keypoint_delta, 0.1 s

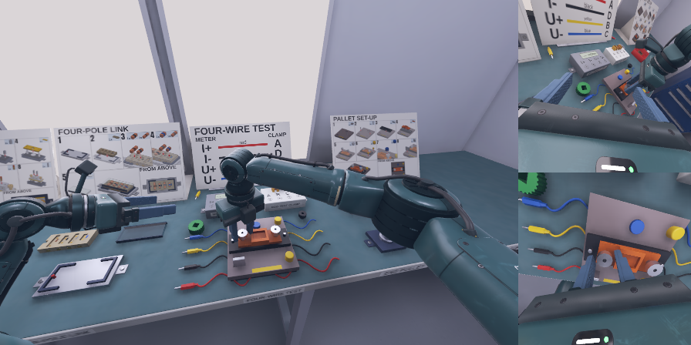R -45 395 342, -1 100 1, 83 0 56, 35. L -242 296 343, 67 40 62, 74 -28 -62, 110. Base. Camera 461, 0 51 86, 100 0 0

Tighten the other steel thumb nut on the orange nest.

R500500500529500520471500480 L500500500 B500500500
